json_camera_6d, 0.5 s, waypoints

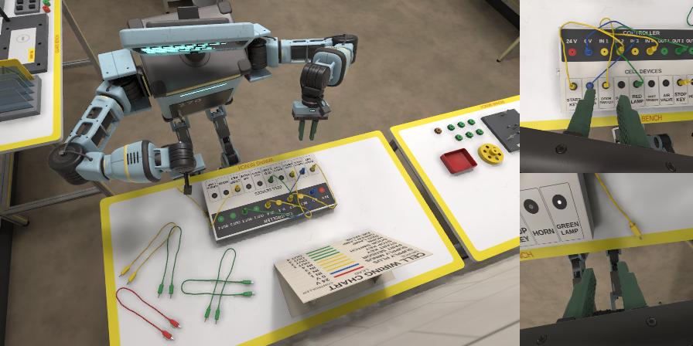R -250 1 990, -12 22 97, -92 34 -19, 28. L 162 -128 955, -3 80 60, -100 3 -9, 28. Base. Camera 1056, 7 -46 -88
{"right": {"position": [-0.250, 0.001, 0.990], "rotation": [0.367, 0.915, -0.164, -0.922, 0.336, -0.191], "gripper": 0.028}, "left": {"position": [0.162, -0.128, 0.955], "rotation": [0.091, 0.603, -0.793, -0.995, 0.028, -0.092], "gripper": 0.028}, "base": [0.000, 0.000, 0.000]}

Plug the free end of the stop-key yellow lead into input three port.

{"right": {"position": [-0.311, 0.021, 1.000], "rotation": [0.226, 0.958, 0.178, -0.943, 0.261, -0.206], "gripper": 0.028}, "left": {"position": [0.162, -0.128, 0.955], "rotation": [0.090, 0.603, -0.793, -0.995, 0.028, -0.092], "gripper": 0.028}, "base": [0.000, 0.000, 0.000]}
